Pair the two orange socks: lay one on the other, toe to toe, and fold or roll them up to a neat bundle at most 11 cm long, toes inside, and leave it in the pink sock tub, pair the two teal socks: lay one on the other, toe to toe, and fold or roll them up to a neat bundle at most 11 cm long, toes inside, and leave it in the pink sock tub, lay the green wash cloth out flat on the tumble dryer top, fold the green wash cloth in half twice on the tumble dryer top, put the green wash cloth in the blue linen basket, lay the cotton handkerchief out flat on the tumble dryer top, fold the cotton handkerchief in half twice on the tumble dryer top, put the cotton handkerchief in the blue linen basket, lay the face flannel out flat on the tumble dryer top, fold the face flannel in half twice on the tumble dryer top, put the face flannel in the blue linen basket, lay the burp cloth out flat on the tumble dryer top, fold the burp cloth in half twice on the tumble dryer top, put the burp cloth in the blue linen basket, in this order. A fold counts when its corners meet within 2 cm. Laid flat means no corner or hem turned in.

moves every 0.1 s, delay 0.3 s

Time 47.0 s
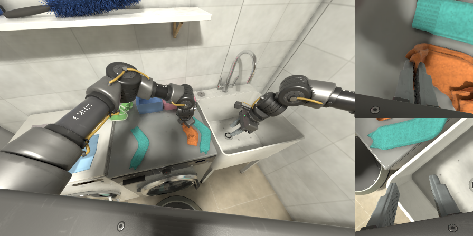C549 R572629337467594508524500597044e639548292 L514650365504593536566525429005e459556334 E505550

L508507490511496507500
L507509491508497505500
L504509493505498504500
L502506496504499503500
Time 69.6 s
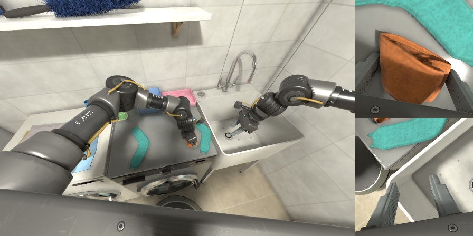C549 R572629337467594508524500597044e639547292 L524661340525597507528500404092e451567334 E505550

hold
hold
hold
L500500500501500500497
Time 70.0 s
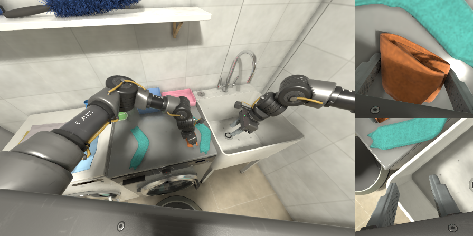C549 R572629337467594508524500597044e639547292 L524661340525597507528500404086e451567334 E505550

hold
L499500500500500500497
hold
hold
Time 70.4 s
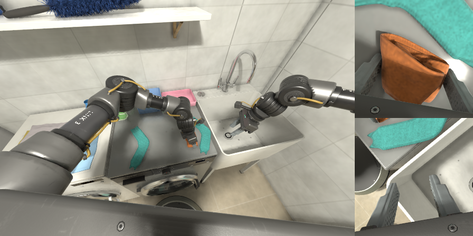C549 R572629337467594508524500597044e639547292 L524661340525597508528500404083e451567334 E505550

hold
L500500500500500500497
hold
L500500500500500500497
hold
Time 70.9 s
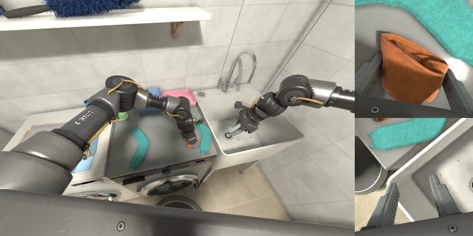C549 R572629337467594508524500597044e639547292 L524661340525597507528500404080e451567334 E505550

L500499499500500500497
hold
L500500500
hold
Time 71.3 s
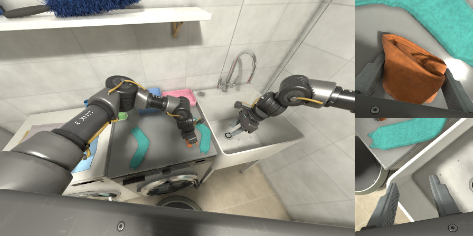C549 R572629337467594508524500597044e639547292 L524661340525597507528500404074e451567334 E505550

L500500500500500500497
hold
L500500500500500500497
hold
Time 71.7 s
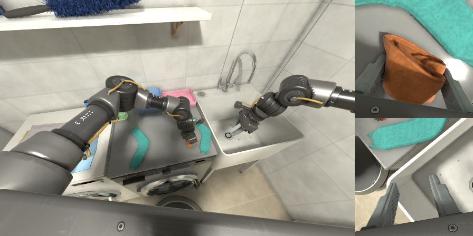C549 R572629337467594508524500597044e639547292 L524661340525597507528500404068e451567334 E505550

hold
hold
L500499500500500500497
hold
L500500499500500500497
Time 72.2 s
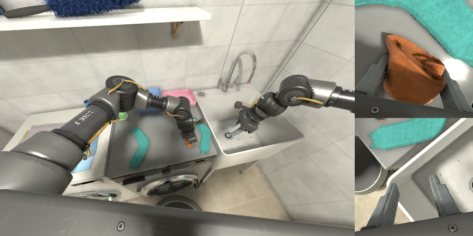C549 R572629337467594508524500597044e639547292 L524661340525597507528500404065e451567334 E505550

hold
hold
hold
L500500500500500500497
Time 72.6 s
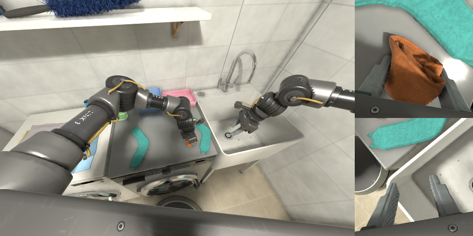C549 R572629337467594508524500597044e639547292 L524661340525597507528500404059e451567334 E505550

hold
hold
hold
hold
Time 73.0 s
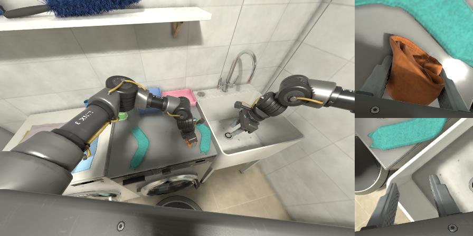C549 R572629337467594508524500597044e639547292 L524661340525597507528500404057e452567334 E505550

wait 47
L500499500500500500490
L500499500500500500490
L500500500500500500490
L499500500500500500493
hold
L500500500
hold
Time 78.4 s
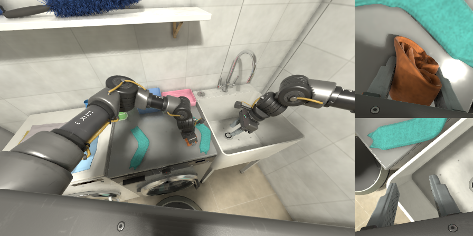C549 R572629337467594508524500597044e639547292 L524661340525597507528500404047e452567334 E505550

hold
L500498500
L500496500
L500491500500500500505
L499486500
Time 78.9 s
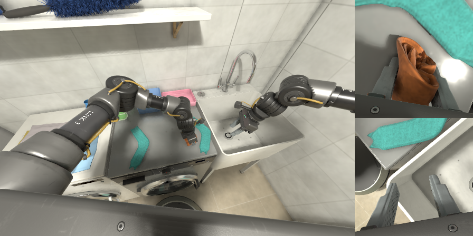C549 R572629337467594508524500597044e639547292 L524661340525597507528500404040e452567334 E505550

L499482500
L499480501500500500496
L497481503e498484502
L495482507
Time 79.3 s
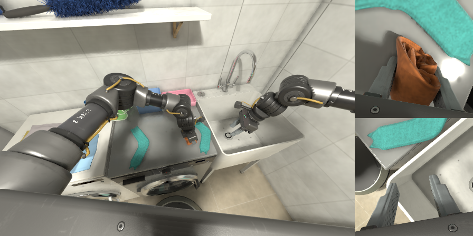C549 R572629337467594508524500597044e639547292 L524656340525597507528500404045e451564334 E505550

L494483509
L493484510
L492485511
L492487511
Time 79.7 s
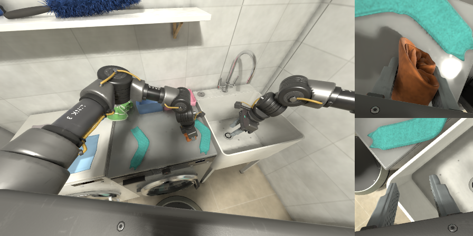C549 R572629337467594508524500597044e639547292 L522649342525597507528500404041e449559335 E505550

L493489509500500500504
L495492506
L497495503500500500497
hold
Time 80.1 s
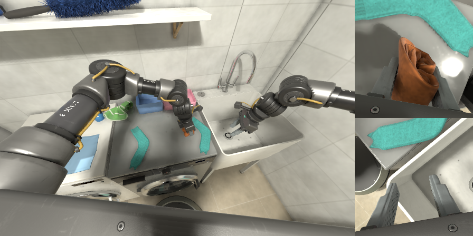C549 R572629337467594508524500597044e639547292 L519643346525597507528500404041e446554336 E505550

hold
L500500500
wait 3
B500500499
B500500497
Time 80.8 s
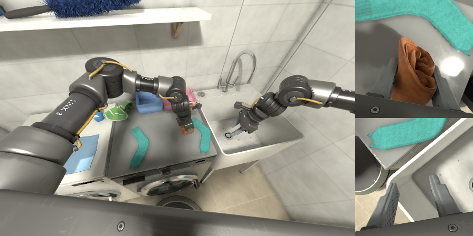C549 R572629337467594508524500597044e639547292 L518641347525597507528500404042e444552336 E505550

B500500495
B500500492
B500500490
B500500488
B500500486
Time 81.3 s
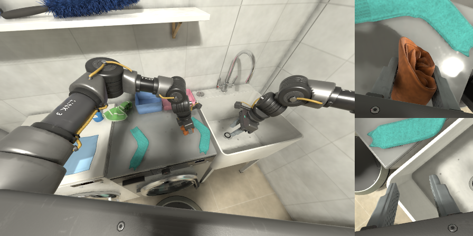C549 R572629337467594508524500597044e639547292 L518641347525597507528500404042e444552336 E505550

B500500484
B500500484
B500500483
B500500483
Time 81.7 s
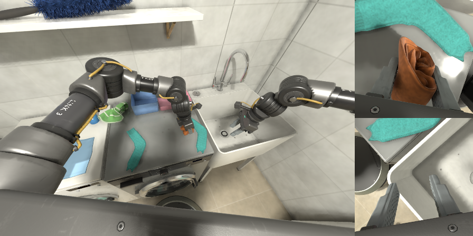C549 R572629337467594508524500597044e638547293 L518641347525597507528500404042e444552336 E505550

B500500483
B500500484
B500500485
B500500487
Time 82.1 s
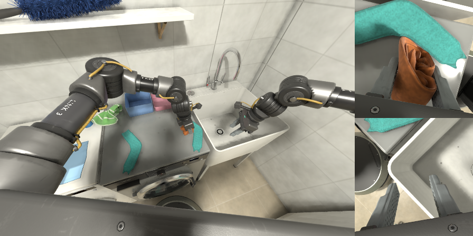C549 R572629337467594508524500597044e638547293 L518641347525597507528500404042e443552336 E505550

B500500488
B500500490
B500500492
B500500495
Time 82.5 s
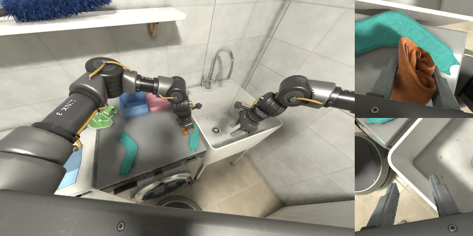C549 R572629337467594508524500597044e638547292 L518641347525597507528500404042e444552336 E505550

hold
B500500497
B500500494
B500500494
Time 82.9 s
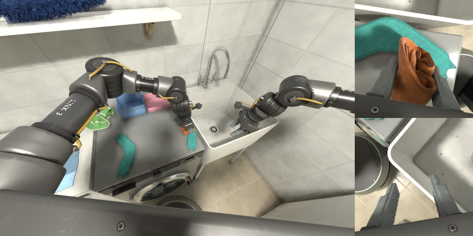C549 R572629337467594508524500597044e638547292 L518641347525597507528500404042e444552336 E505550

hold
hold
hold
hold
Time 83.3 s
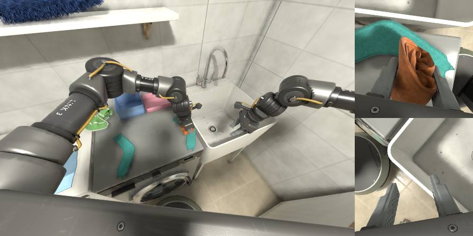C549 R572629337467594508524500597044e638547292 L518641347525597507528500404042e444552336 E505550

L496499504500498500500
L492499508500496500500
L486498516501493499500
L480498521501490498500
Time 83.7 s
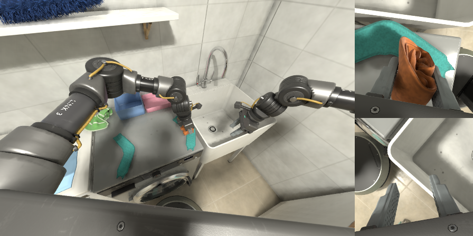C549 R572629337467594508524500597044e639547292 L518641347525597507528500404042e444552336 E505550

L475497526501487498500
L474497527501486498500
L475497528502486498500
L476497528502486499500
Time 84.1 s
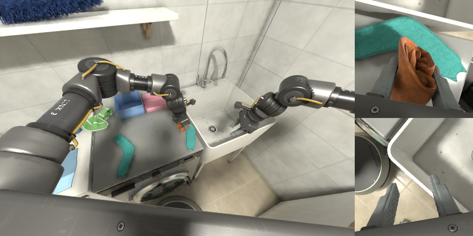C549 R572629337467594508524500597044e638547292 L511640355525596511540500408042e439553336 E505550

L475497528502485499500
L475498528502484498500e485497499
L475498528501484498500e487499499
L476498529501484498500e489501499
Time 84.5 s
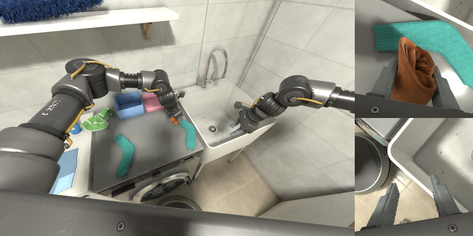C549 R572629337467594508524500597044e639547292 L501639367524595518558501418042e430553336 E505550

L477499528502483498500
L479498528502483498500
L479499529502485498500
L479500530502487499500
